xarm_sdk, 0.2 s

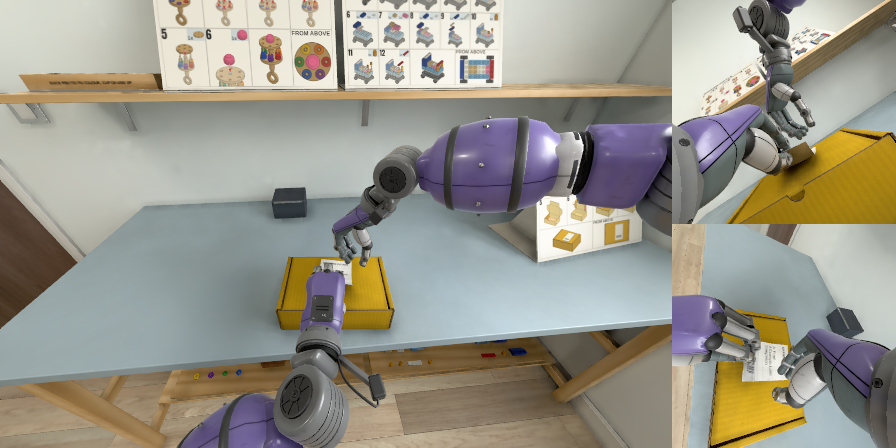R 552 -42 126, -12 -17 -98, 55 81 -21, 21, tips 15 29 124, 21 64 125, 4 65 125, -13 66 121. L 499 3 105, 77 -3 -64, -64 2 -77, 0, tips 16 -44 123, 22 -54 125, 4 -56 125, -13 -53 120. Base. Head 0 36. Camera 194 0 476, 81 0 -58, 0 -100 0
right.set_servo_cartesian([551.7, -42.5, 125.5, -167.8, 0.1, 145.5])
right.set_gripper_position(182)
right.move_thumb(15.0, 29.1, 123.9)
right.move_index(20.7, 64.5, 125.4)
right.move_middle(4.1, 64.9, 125.2)
right.move_ring(-12.7, 65.6, 121.5)
left.set_servo_cartesian([499.2, 3.3, 104.5, -129.5, -0.3, -92.3])
left.set_gripper_position(0)
left.move_thumb(16.1, -43.8, 123.0)
left.move_index(21.8, -53.8, 124.8)
left.move_middle(4.2, -56.1, 124.7)
left.move_ring(-12.7, -52.6, 120.4)
base.move(0.0, 0.0, 0.0)
head.move(0.0, 35.6)

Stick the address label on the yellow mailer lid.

right.set_servo_cartesian([552.4, -20.3, 115.4, -168.0, 0.2, 145.5])
right.set_gripper_position(183)
right.move_thumb(15.2, 28.8, 124.0)
right.move_index(20.7, 64.0, 125.4)
right.move_middle(4.0, 65.3, 125.2)
right.move_ring(-12.7, 65.7, 121.5)
left.set_servo_cartesian([496.9, 3.4, 95.0, -131.9, -0.1, -92.3])
left.move_thumb(17.9, -53.6, 119.4)
left.move_index(20.3, -44.9, 121.2)
left.move_middle(4.3, -52.6, 123.2)
left.move_ring(-12.7, -52.5, 120.3)
